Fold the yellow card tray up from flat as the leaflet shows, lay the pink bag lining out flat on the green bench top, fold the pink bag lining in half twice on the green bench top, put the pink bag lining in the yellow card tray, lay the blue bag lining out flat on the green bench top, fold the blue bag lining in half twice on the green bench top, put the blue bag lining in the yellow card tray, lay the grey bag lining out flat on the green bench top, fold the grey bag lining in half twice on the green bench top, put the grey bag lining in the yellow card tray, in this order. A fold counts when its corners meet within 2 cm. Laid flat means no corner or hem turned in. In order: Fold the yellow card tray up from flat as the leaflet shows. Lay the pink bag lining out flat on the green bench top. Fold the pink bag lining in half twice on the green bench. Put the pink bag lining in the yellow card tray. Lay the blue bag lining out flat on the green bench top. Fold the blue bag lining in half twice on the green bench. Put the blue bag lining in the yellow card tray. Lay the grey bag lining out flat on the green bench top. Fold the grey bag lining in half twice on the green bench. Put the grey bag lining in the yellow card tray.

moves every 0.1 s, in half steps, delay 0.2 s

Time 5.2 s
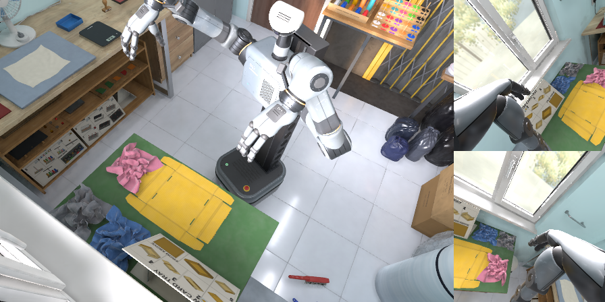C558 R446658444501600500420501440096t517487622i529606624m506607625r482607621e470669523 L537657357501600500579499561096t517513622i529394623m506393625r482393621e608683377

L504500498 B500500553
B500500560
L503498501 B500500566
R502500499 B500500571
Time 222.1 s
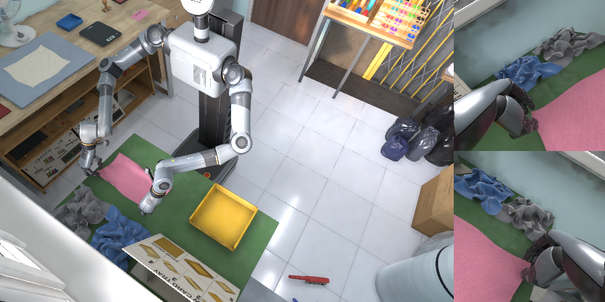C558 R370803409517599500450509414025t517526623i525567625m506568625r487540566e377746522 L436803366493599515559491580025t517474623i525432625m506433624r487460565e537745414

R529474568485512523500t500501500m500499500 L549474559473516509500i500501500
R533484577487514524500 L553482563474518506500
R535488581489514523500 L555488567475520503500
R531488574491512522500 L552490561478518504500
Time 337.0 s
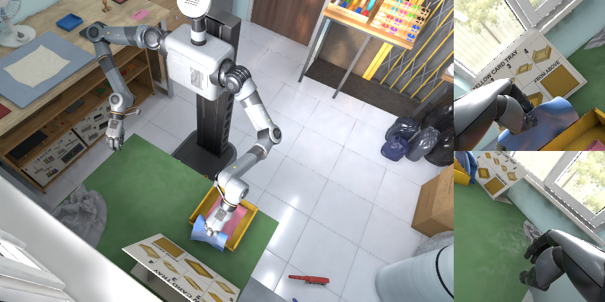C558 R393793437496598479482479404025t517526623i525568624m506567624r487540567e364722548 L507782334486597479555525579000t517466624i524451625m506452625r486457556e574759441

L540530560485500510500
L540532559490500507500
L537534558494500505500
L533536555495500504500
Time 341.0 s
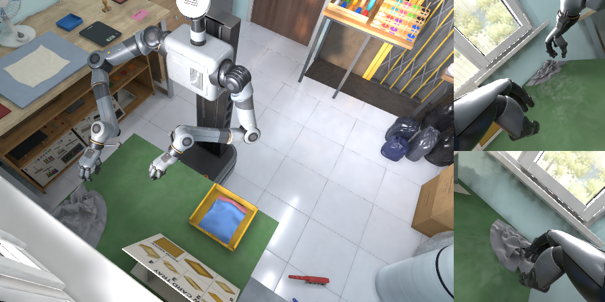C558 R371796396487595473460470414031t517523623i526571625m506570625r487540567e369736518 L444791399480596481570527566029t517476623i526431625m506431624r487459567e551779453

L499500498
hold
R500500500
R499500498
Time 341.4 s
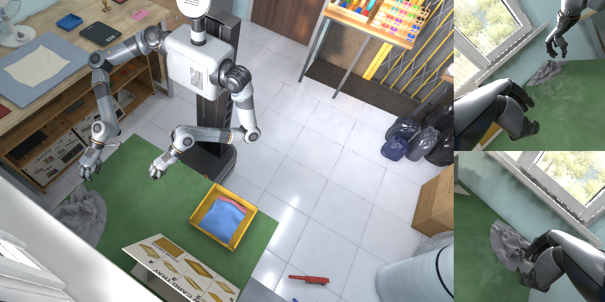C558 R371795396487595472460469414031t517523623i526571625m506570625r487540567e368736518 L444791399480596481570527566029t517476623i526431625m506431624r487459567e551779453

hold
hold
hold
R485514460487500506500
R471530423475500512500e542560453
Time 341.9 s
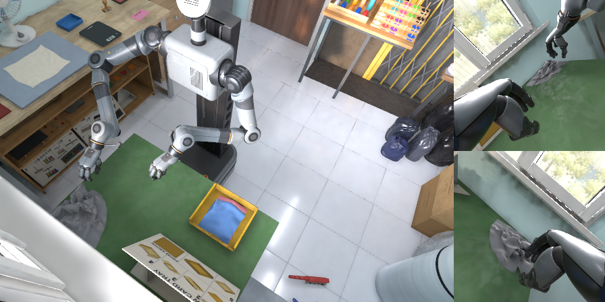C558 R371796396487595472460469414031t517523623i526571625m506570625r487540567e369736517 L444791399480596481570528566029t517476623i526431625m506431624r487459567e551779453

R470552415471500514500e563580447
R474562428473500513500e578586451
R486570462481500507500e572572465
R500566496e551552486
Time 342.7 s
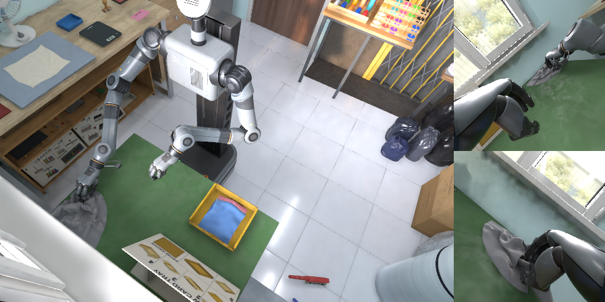C558 R367812381478585452465448423026t517529622i526571625m506571625r487540567e385758509 L444791399480596481570528566029t517476623i526431625m506431624r487459567e551778453

R573510540507494496500t499490502
R578510524508494498500t499488502
R582510513508494498500t500486502
R586512507507494496500t500485502e505504493
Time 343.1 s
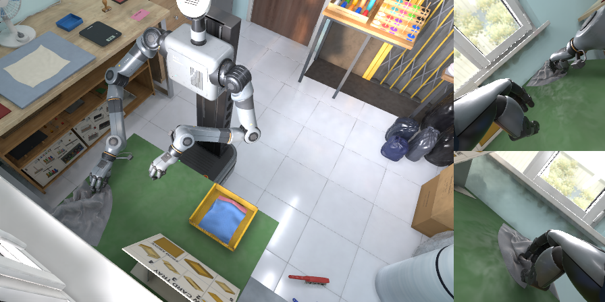C558 R381812390481587454467451420024t517530622i526571625m506571625r487540567e382759517 L444791399480596481570528566029t517476623i526431625m506431624r487459567e551779453

R586514507507494496500t501485502
R577508507507494496500t501484503
R537484513507498496500t501484503
R486458518507504496500t502484502
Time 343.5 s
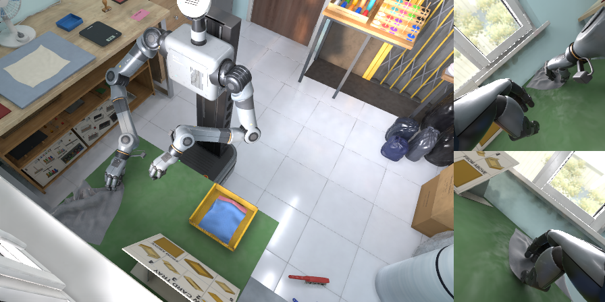C558 R398812392484589457470454416027t516528622i526571625m506571625r487540567e383759515 L444791399480596481570528566029t517476623i526431625m506431624r487459567e551779453

R442452526505508497500t501492500e461460526
R422460536507512496500t500506499e458456534
R413470540507514496500t499510499e462458536
R413472540507514496500
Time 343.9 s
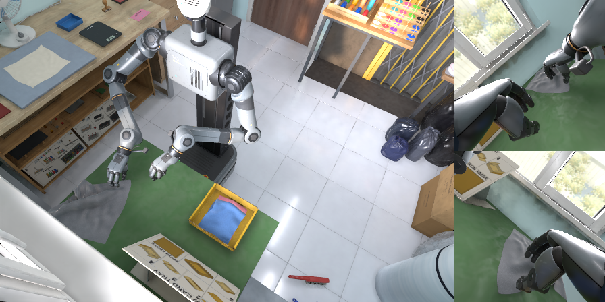C558 R393804396485591462466459416042t517512625i526571625m506571625r487540567e377753520 L444791399480596481570528566029t517476623i526431625m506431624r487459567e551778453

R412470538510516497500t500505499
R412472538510516497500
R412470538507514496500e476456532
R418474538507514496500e477456531
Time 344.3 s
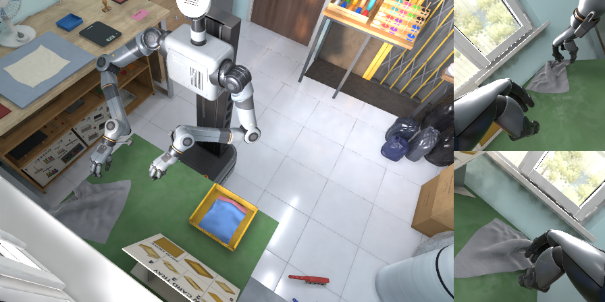C558 R374798405484594469455465418032t517522624i526571625m506571625r487540567e370744528 L444791399480596481570528566029t517476623i526431625m506431624r487459567e551778453

R449482523
hold
hold
R502500499
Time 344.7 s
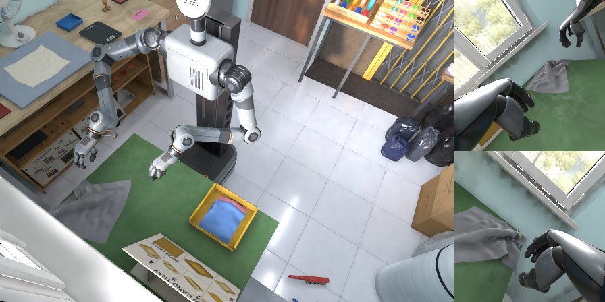C558 R360794412483595474449469420032t517522623i526571625m506571625r487540567e367739532 L444791399480596481570528566029t517476623i526431625m506431624r487459567e551779453

hold
hold
R493506486496500502500 L461510497497504504500t500501500i500499500m500499500
R487512469491500504500 L421520494495506507500
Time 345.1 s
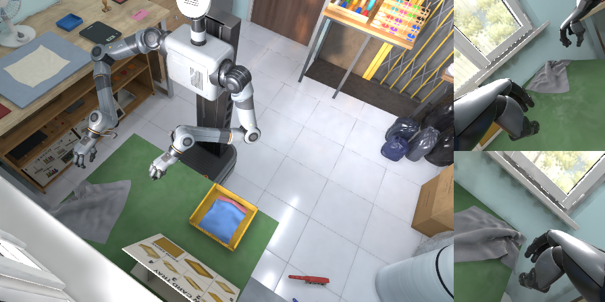C558 R360794411483595474449469420032t517522623i526571625m506571625r487540567e367739532 L444791399480596481570528566029t517476623i526431625m506431624r487459567e551779453

R483516460490498507500 L403524494493506508500
R480516459488498508500 L402524494493506508500
R482514462488498508500 L402522494493506508500
R484514463488498508500 L404522495494506510500
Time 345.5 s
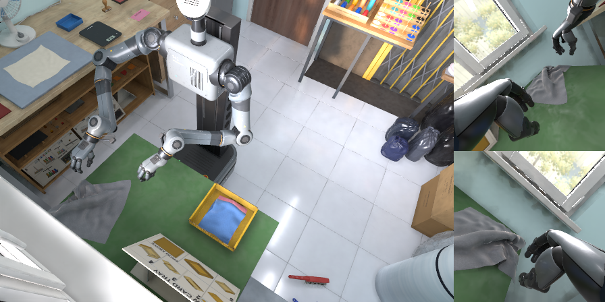C558 R357797403479592467451461422032t517522623i526571625m506571625r487540567e370744527 L425795398474594478572534561030t517477623i526430625m506430625r487459567e538781451

R483514461487498506500 L404522495492506511500
R483520461487498506500e522526472 L406528495494508510500e437490480
R483540466491498504500 L423548488495506507500e454484469
R485560469495500504500 L447566483e469482468
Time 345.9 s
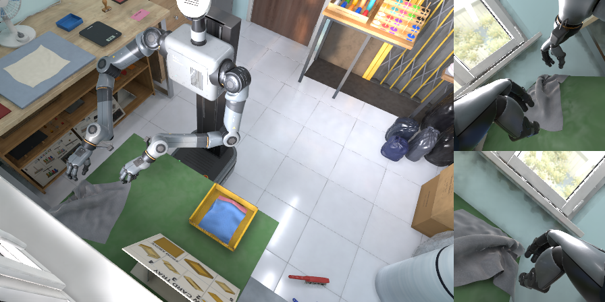C558 R353800395476588460454453425032t517522623i526571625m506571625r487540567e374750521 L405800397467591475572541556031t517477623i526430625m506430625r487459567e523780448

R491564482496500502500 L474564488497502504500e482492486
R500550500 L494550496e494500505
R518528531 L506528513501500502500
R535514559 L519514522t500503501
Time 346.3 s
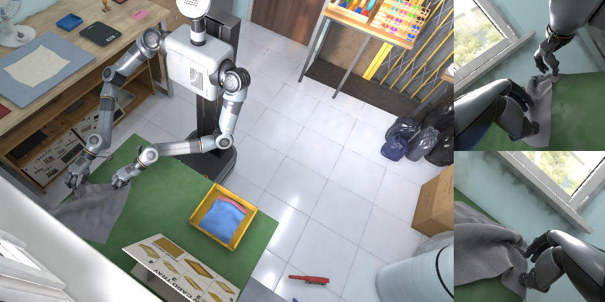C558 R351812391474587457455450426029t517525623i526571625m506571625r487540567e381757515 L397812394465590473572544553028t517475623i526430625m506430625r487459567e518778445

R545510565502498499500t499494502 L540512518500498500500
R551508560504496498500t499491502 L567510510500496500500t500508502e560518531
R555508549505496497500t499489502 L590510498502494499500t500511502
R556508542505496497500t499487502e492494537 L603510492501494497500t499512502
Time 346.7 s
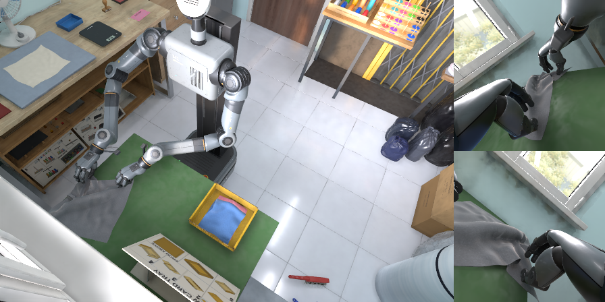C558 R360813403475587457456450425024t517530622i526571625m506571625r487540567e380758528 L405813398465590473571544554024t518470622i526430625m506430625r487459567e525781449

R557510539507494496500t499486502 L606510489499492498500t498513502
R555512540507494496500t499486502 L604510489502492499500t498514502
R558512545507496496500t500485502 L604512494501492497500t497515502
R562512554505494497500t500484502 L603512501501494497500t497515502
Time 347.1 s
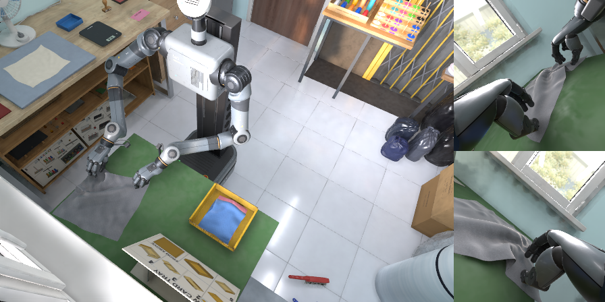C558 R371812411478588459458453422026t517528622i526571625m506571625r487540567e378757536 L426813397465590472568545558026t519472623i526430625m506430625r487459567e543781454

R564514567505494497500t500484502e499494552 L592514515501494497500t497516501
R564514578505494497500t500483502e499490558 L578514529503492496500t497516501
R565514584505496497500t500482502e504490563 L568514538502492495500t497517501
R562516586505496497500t499482502e506490564 L560514542502494495500t497517501
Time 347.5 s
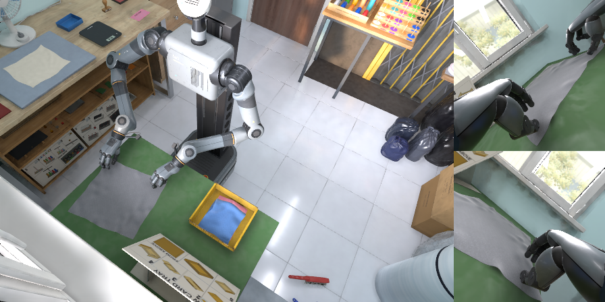C558 R384812424481590460460456420027t517527623i526571625m506571625r487540567e378756546 L445812400467590471566544561027t518474623i526430625m506430625r487459567e559778463

R560516587506496499500t498481502e508488563 L559516543503494496500t497518501
R560516587506494499500e510486562 L559516543503494496500t496518501
R561516588t496480501e512484561 L559516543503494496500
R554514583504496498500e513482554 L555512540502494495500t495519501
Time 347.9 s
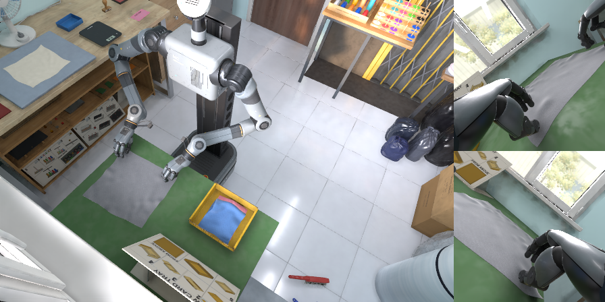C558 R398812441483591461463458417028t519526623i526571625m506571625r487540567e379753559 L456812409469591471564543564028t519474623i526430625m506430625r487459567e568775474

R533498555t494479501e504480536 L536496525t494520501
R510480526504498500500 L518478509501498497500
R494466519506502499500t495485500 L519466502503496496500e524482486
R490458529508504498500t498499500 L525456506506496495500t500495500e530474483
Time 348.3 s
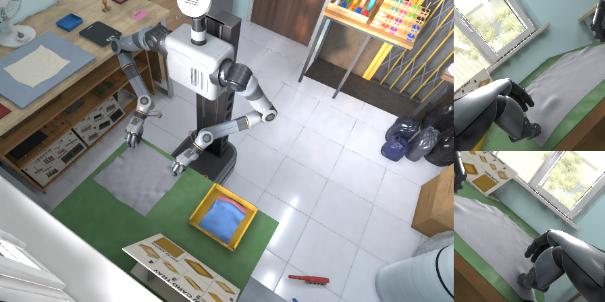C558 R405810453484591462464459416043t516511625i526571625m506571625r487540567e380749567 L464810415472591471563541567043t515489624i526430625m506430625r487459567e574771482

R491454540510504497500t501512499 L532454511507496492500t503487500e529474486
R491458540509504496500t503516499 L530458512505496493500t503485500e525476492
R493474523 L519474506e515486495
R496492506 Lt501495499e505494497
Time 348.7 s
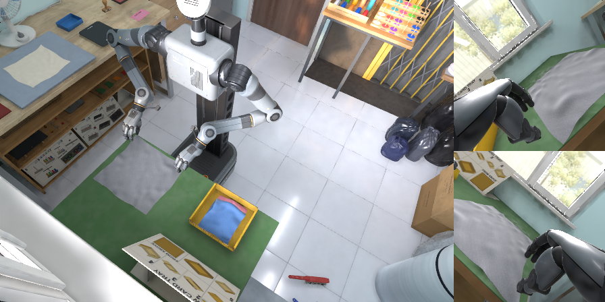C558 R403801460486594468461465415038t515516624i526571625m506571625r487540567e377737571 L470801417477594474562535570036t515482624i526430625m506430625r487459567e580765479

Rt501503500
hold
R498502496t500497500i500504500m500504500 L494502501t501502500i500497500m500497500
R487512477498500501500t500491500i501510500m500510500 L467512492t500508500i501492500m500492500
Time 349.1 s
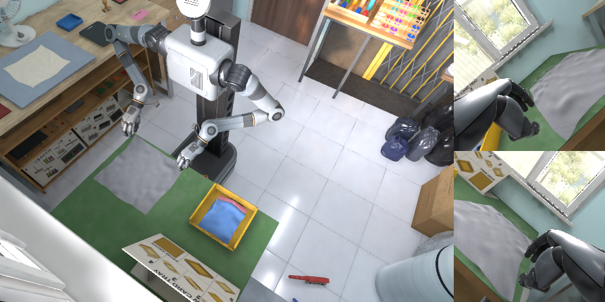C558 R403800461486594469460466415032t517522624i526571625m506571625r487540567e376735572 L471800417477594474562534571031t516477623i526430625m506430625r487459567e581765478

R475524454496500502500t500485500i501515500m500515500 L437524480497498504500t500514500i501486500m500486500
R469532446496500502500t500482500i502517500m500517500 L423532475t500517500i502483500m500483500
R473538453496500502500t500484500i501515500m500515500 L432536480496500502500t500518500i502483500m500483500
R485540474 L462540490
